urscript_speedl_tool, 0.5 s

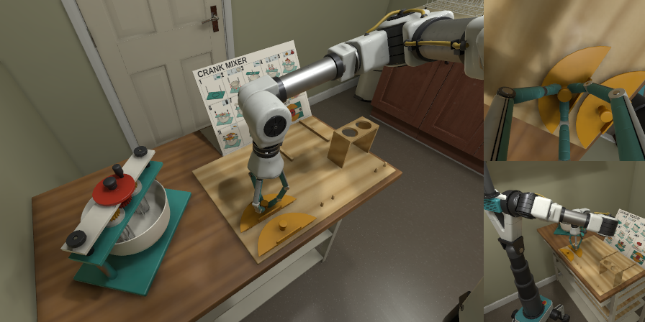R 35 581 421, 0 100 0, 54 0 -84, 11, tips 0 -12 199, 10 6 199, -11 6 199. Base. Camera 616, -3 70 72, 100 5 0

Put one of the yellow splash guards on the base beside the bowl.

speedl(in_tool([-0.021, -0.010, -0.157, -0.01, 0.01, -0.05]), a=5)
rq_move(255)
set_thumb([0.000, 0.000, 0.000])
set_index([0.000, 0.000, 0.000])
set_middle([0.000, 0.000, 0.000])
set_base([0.000, 0.000, 0.000])
